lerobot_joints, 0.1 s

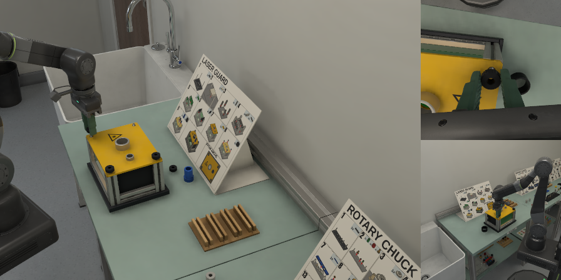R joints -7 12 109 0 60 -164, 390 -26 1041, 0 0 -100, 15 99 0, 25. Torso joints 477. Base. Camera -313 -1235 1923, 59 58 -57, 69 -72 -1
{"j1.pos": -7.0, "j2.pos": 11.5, "j3.pos": 108.7, "j4.pos": -0.2, "j5.pos": 59.7, "j6.pos": -164.3, "grip.pos": 22, "t1.pos": 476.8, "forward.pos": 0.0, "left.pos": 0.0, "turn_left.pos": 0.0}

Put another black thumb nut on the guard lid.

{"j1.pos": -7.3, "j2.pos": 12.1, "j3.pos": 109.3, "j4.pos": -0.2, "j5.pos": 58.4, "j6.pos": -164.0, "grip.pos": 0, "t1.pos": 476.8, "forward.pos": 0.0, "left.pos": -0.1, "turn_left.pos": 0.0}
